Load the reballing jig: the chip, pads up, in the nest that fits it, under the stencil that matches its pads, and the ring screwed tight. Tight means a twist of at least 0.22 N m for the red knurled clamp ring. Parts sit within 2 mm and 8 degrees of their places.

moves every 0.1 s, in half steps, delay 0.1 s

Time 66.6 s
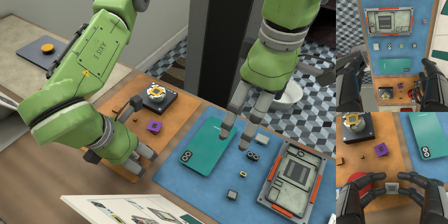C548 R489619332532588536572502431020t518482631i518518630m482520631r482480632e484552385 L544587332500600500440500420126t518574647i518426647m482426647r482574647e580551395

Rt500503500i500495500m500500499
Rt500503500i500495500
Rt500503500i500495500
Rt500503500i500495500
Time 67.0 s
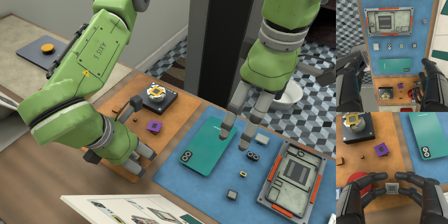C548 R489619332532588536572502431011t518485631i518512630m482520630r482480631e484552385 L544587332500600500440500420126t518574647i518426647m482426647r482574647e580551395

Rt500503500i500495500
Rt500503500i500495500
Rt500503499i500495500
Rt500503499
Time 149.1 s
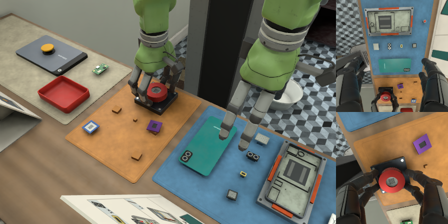C548 R498615376500600500424500435058t519463646i518536646m482536646r482463647e496581447 L544587332500600500440500420126t518574647i518426647m482426647r482574647e580551395

Rm500501501
hold
R500498502
hold
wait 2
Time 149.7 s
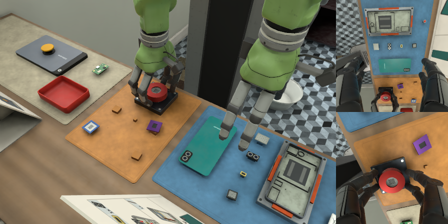C548 R498615376500600500424500434060t519462646i518538646m482538647r482462647e496581447 L544587332500600500440500420126t518574647i518426647m482426647r482574647e580551395

R500496502500486500500
R502492502500466500500
R502494502500432500500
R500498502498404500500
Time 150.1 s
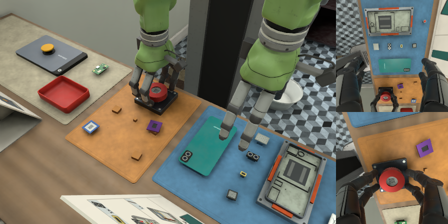C548 R498614376500600500436500423060t519462646i518538646m482538647r482462647e496580447 L544587332500600500440500420126t518574647i518426647m482426647r482574647e580551395

R500500502498390500500
R500498502500388500500
R500498500500388502500
R500500500500388500500
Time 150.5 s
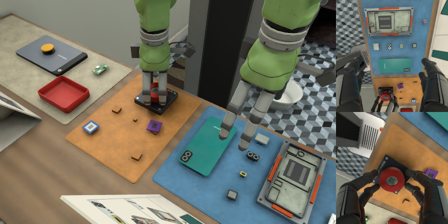C548 R498614375500600500498500400060t519462646i518538646m482538647r482462647e496578448 L544587332500600500440500420126t518574647i518426647m482426647r482574647e580551395

R500500502500388500500
R500498502500388500500
R502498502498388500500
R502500502498388500500
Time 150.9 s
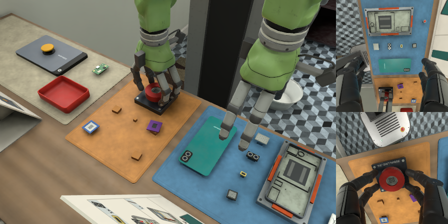C548 R498614375500600500577500436060t519462646i518538646m482538647r482462647e496576449 L544587332500600500440500420126t518574647i518426647m482426647r482574647e580551395

R502500502500388500500
R500498500500388502500
R500498500500388502500
R500498502500388500500
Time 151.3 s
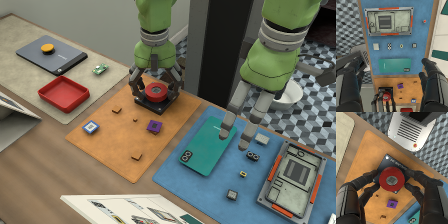C548 R498614375500600500599500511060t519462646i518538646m482538647r482462647e496573449 L544587332500600500440500420126t518574647i518426647m482426647r482574647e580551395

R500498502500388500500
R502500502500388500500
R502500502498388500500
R500498502498388500500
